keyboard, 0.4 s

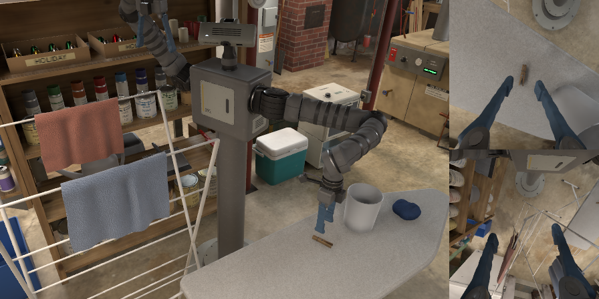R -244 381 1299, 0 100 0, 90 0 -44, 124. L 334 866 917, 1 100 1, 62 -1 79, 50. Camera 1832, 0 53 85, 100 0 0

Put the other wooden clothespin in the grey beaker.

L> a1 f21 s1
